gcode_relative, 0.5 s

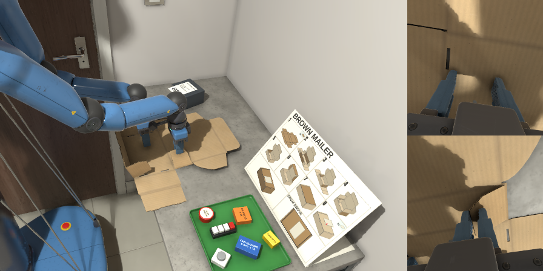R 582 -38 847, 8 -1 -100, 1 -100 1, 13. L 479 87 816, 11 0 -99, -1 -100 0, 56. Base. Camera 282 -887 1726, 32 68 -66, 93 -35 9

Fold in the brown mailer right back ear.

T1 G91 G1 X-5.1 Y-8.0 Z21.4 A0.2 B0.0 C0.0 S10.9
T2 G91 G1 X0.0 Y0.0 Z0.0 A0.0 B0.0 C0.0 S55.9
